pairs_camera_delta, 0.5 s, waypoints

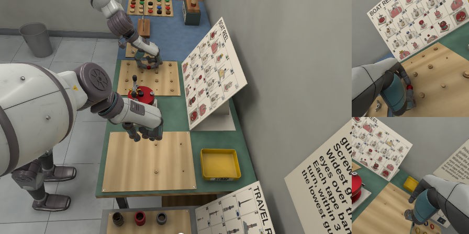R -92 58 661, -8 62 78, 99 0 10, 11, tips 22 36 153, 23 80 155, 9 55 92. L -133 -244 1113, -8 62 78, -98 7 -16, 6, tips 24 -38 133, 27 -74 135, 9 -55 93. Base. Camera 728, 8 -62 -78

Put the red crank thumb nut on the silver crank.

R: position x=-1 y=+5 z=-7 grip=+1 thumb thumb_x=-1 thumb_y=+0 thumb_z=+0 index index_x=+0 index_y=+0 index_z=+0 middle middle_x=+0 middle_y=+1 middle_z=+0 | L: position x=+1 y=-5 z=-7 grip=-6 thumb thumb_x=+1 thumb_y=-6 thumb_z=-2 index index_x=+1 index_y=+6 index_z=-2 middle middle_x=+0 middle_y=+0 middle_z=-8
